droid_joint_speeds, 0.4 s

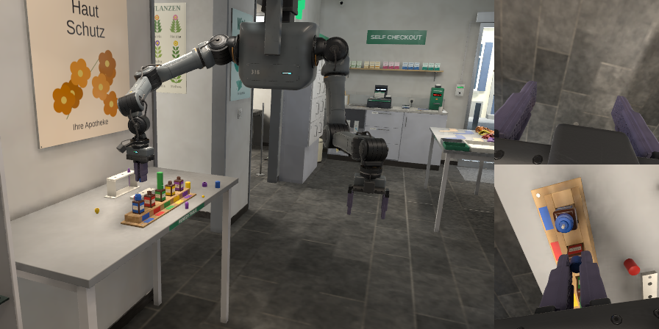R joints 43 59 -61 85 -75 -21 -67, 438 -417 1040, -1 0 -100, -10 -99 0, 14. L joints 11 4 22 87 -1 -98 -21, 465 420 1026, 0 0 -100, 0 -100 0, 94. Torso joints 696. Base. Camera 1745 386 1473, -93 -27 -24, -29 96 3

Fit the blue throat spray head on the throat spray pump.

[0.13, -0.28, -0.05, -0.45, 0.04, -0.02, -0.20, 1.00, 0.00, 0.00, 0.00, 0.00, 0.00, 0.00, 0.00, 0.00, 0.000, 0.000, 0.000, 0.000]
